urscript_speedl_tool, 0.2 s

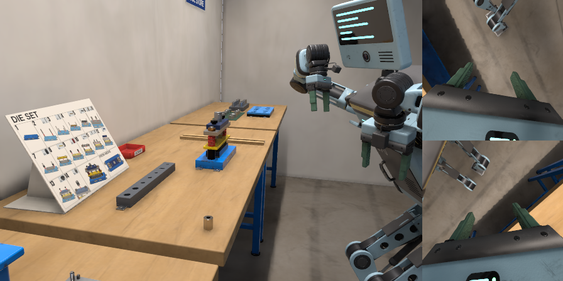R 417 180 1317, 7 97 -24, -72 -12 -69, 84. L 442 266 848, 14 96 23, 63 10 -77, 84. Base. Camera 420, 0 23 97, 100 -2 0

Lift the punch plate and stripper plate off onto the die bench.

speedl(in_tool([-0.088, -0.048, -0.029, -0.12, 0.17, 0.62]), a=5) # right
rq_move(60) # right
speedl(in_tool([-0.026, -0.079, 0.066, 0.15, 0.18, -0.67]), a=5) # left
rq_move(60) # left
set_base([0.000, 0.000, 0.00])
